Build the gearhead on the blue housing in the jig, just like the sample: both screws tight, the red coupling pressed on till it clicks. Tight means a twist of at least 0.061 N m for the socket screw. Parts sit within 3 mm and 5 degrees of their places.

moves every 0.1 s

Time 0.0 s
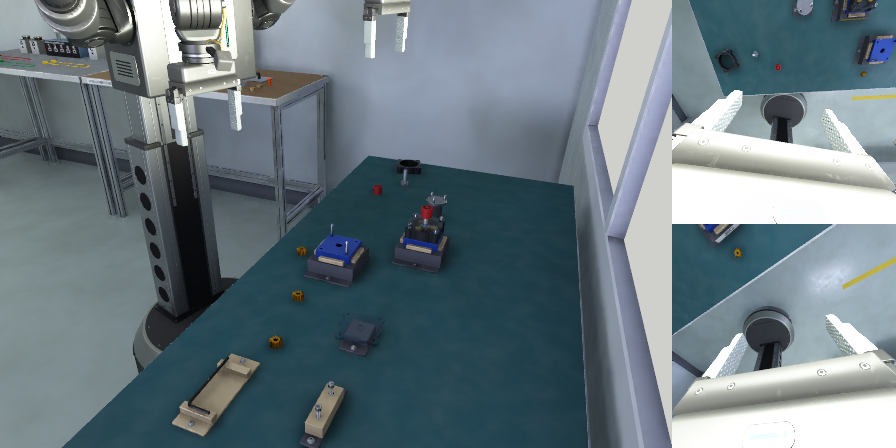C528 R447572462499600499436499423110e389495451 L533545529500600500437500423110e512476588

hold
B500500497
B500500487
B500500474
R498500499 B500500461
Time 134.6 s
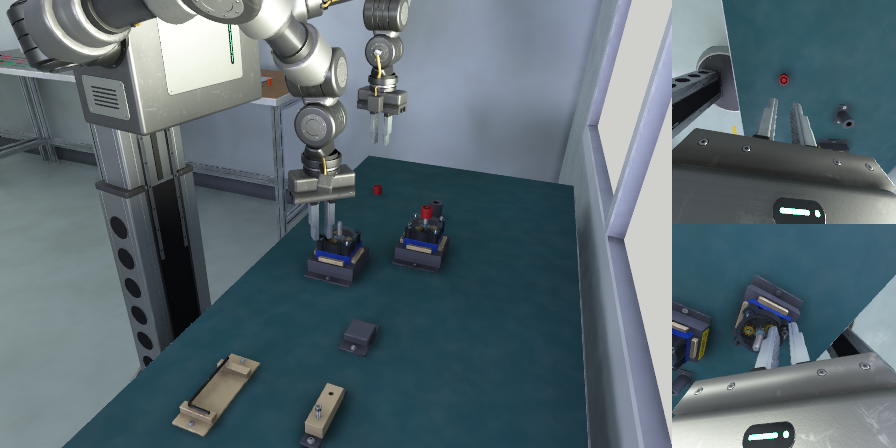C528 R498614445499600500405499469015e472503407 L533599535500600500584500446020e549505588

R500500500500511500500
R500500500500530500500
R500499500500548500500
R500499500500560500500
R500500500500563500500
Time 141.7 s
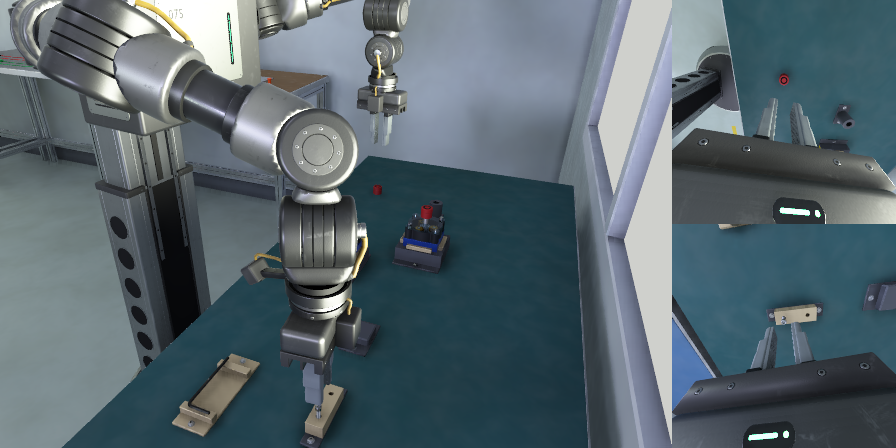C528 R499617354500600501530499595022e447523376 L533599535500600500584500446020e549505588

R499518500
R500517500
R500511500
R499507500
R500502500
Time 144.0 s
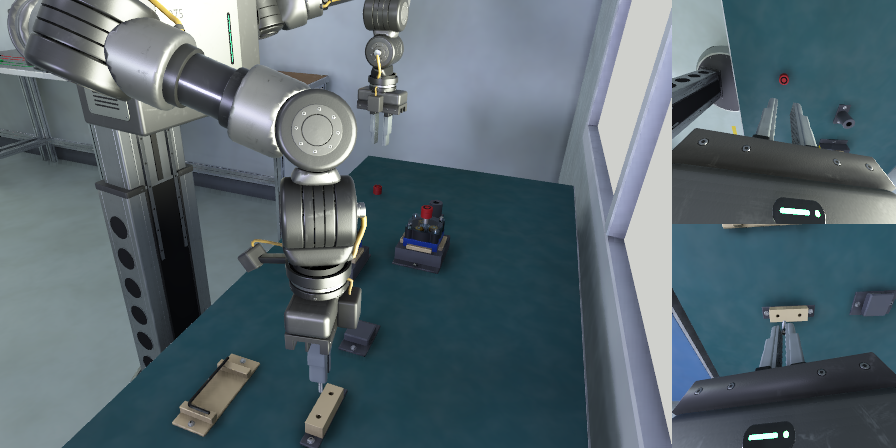C528 R500611358501600500518499598007e444518375 L533599535500600500584500446020e549505588

R507488550500461501500
R509492557501456501500
R509494560501453501500
R510494561501452500500e516482516
R510494561500452500500
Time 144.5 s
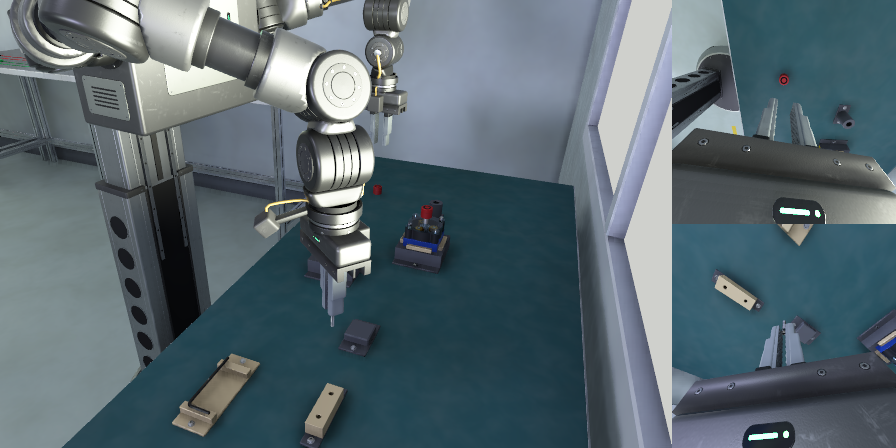C528 R504607385500600500448499586007e449509380 L533599535500600500584500446020e549505588

R510494561501452500500
R509494560501453500500
R509494560501453500500
R510494561500452500500
R511494561500452500500
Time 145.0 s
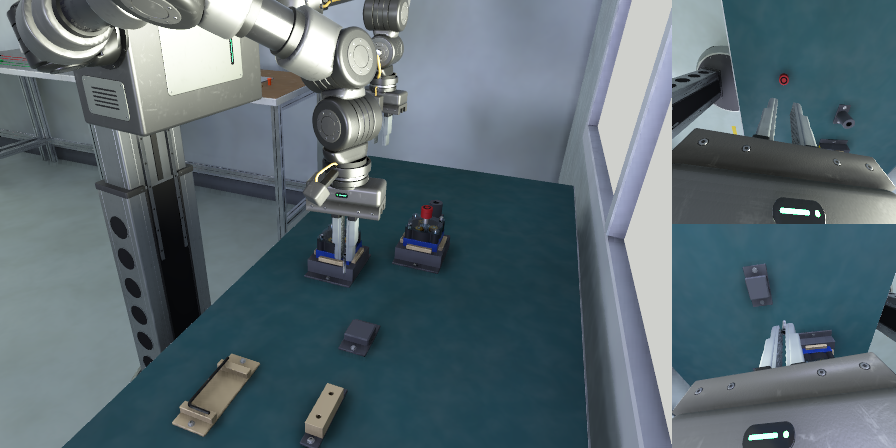C528 R508604414499600500402499522007e460502392 L533599535500600500584500446020e549505588

R510494562500452500500
R510493561500453500500
R509495559500454500500e523487543
R509498555501456500500
R507502546500464500500
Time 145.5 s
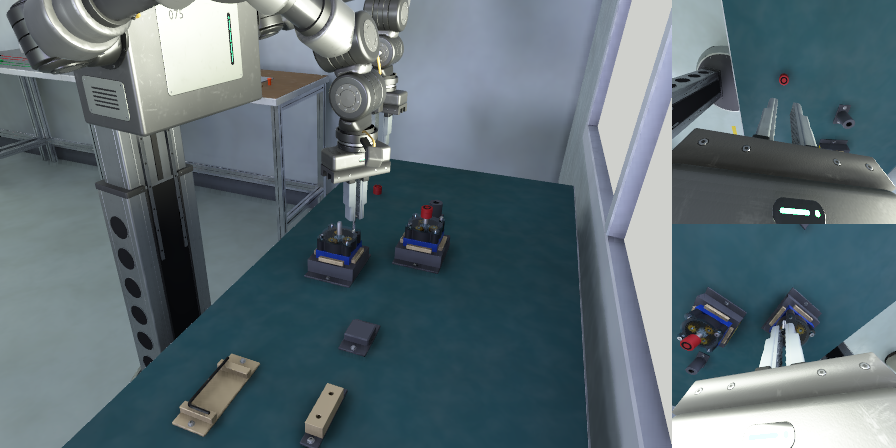C528 R513602443499600499416499446007e472497412 L533599535500600500584500446020e549505588

R505506532500475500500
R503509519500485500500
R501509507501493500500
R500507502
hold
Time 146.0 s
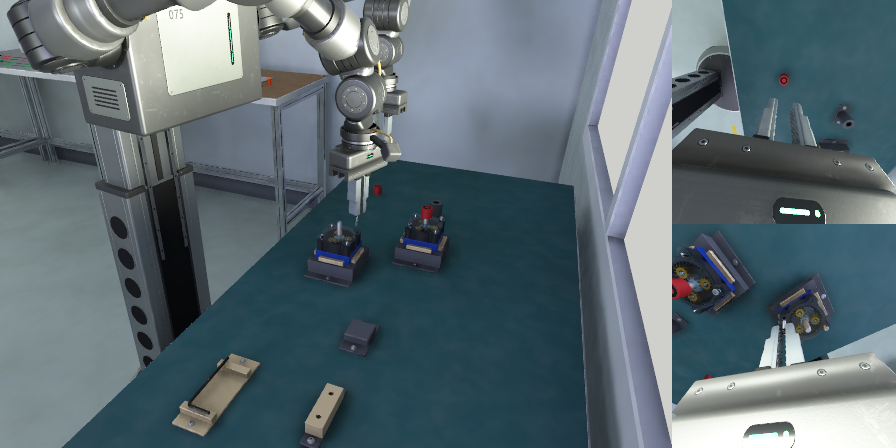C528 R515605452499600500432499427007e476499419 L533599535500600500584500446020e549505588

R500501500
hold
hold
hold
R500501500
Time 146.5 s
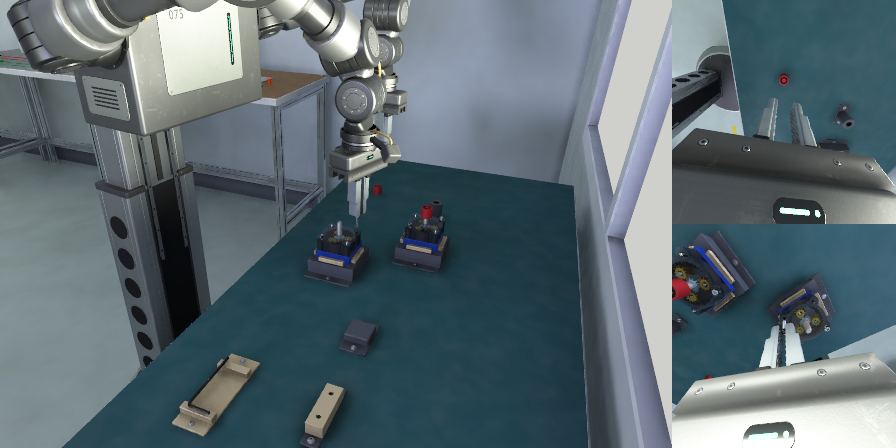C528 R515605452500600500432499427007e476499419 L533599535500600500584500446020e549505588

R500502500
R500503500
R500503500
R500503500
hold
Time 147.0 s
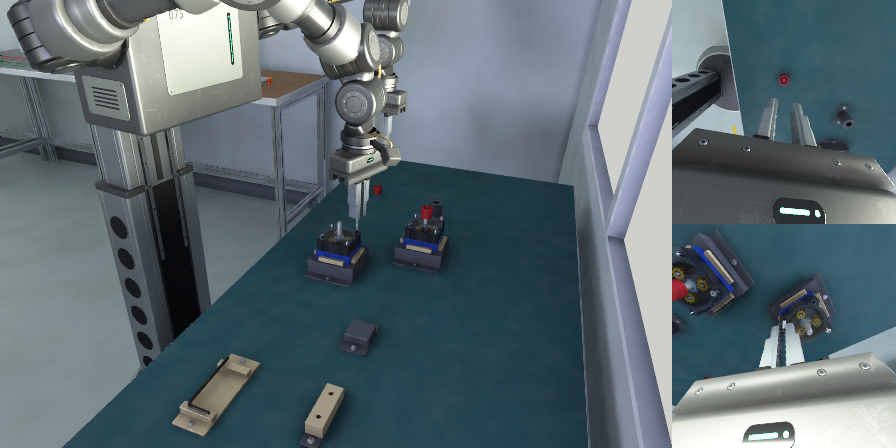C528 R515607452499600500432499427007e477500419 L533599535500600500584500446020e549505588

R499502500
R499503500
R499504500
R500504500
R500505500
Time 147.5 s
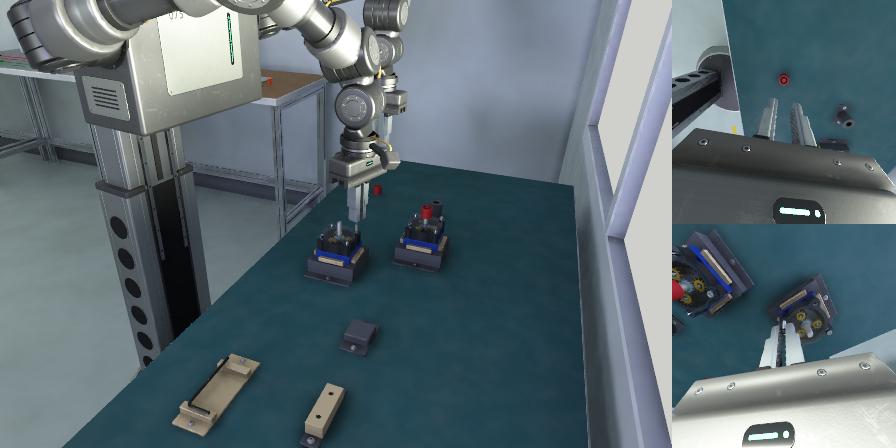C528 R515608452500600500432499427007e477501419 L533599535500600500584500446020e549505588

R500505500
R500505500
R500505500
R500506500
R500505500
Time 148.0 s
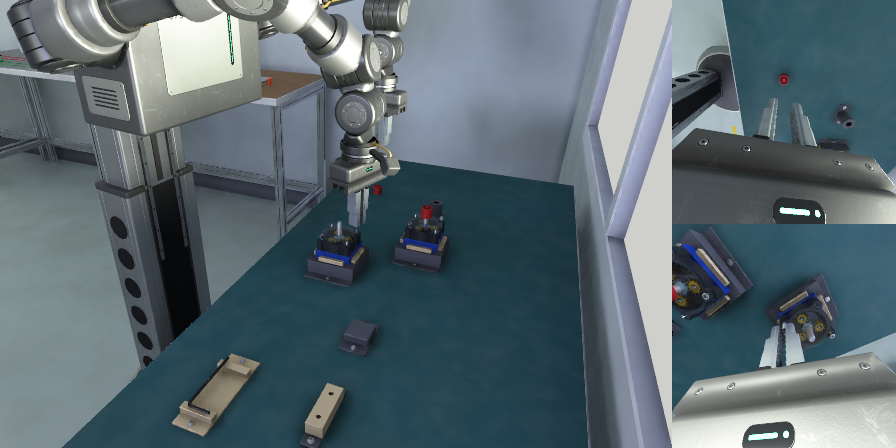C528 R515611452499600500432499427007e478503419 L533599535500600500584500446020e549505588

R499505500
R499505500
R499506500
R500505500
hold
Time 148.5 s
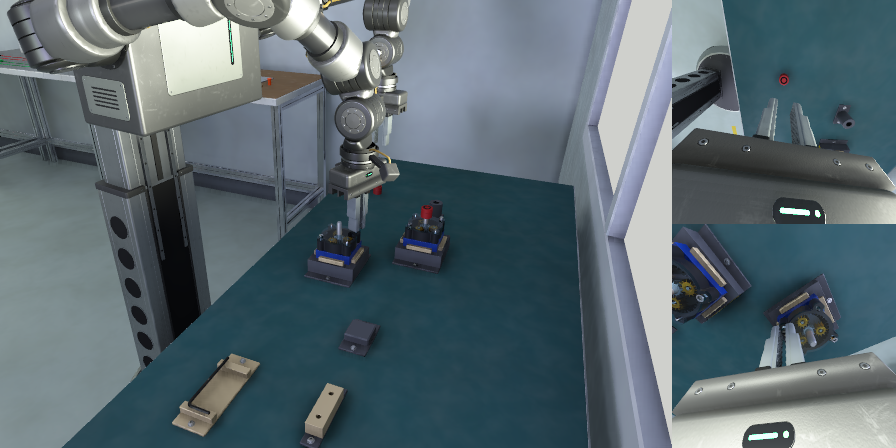C528 R515613452500600500432499427007e478505419 L533599535500600500584500446020e549505588

R500500500
hold
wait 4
R500500500500524500500
R501500500500549500500
R501500500500564500500
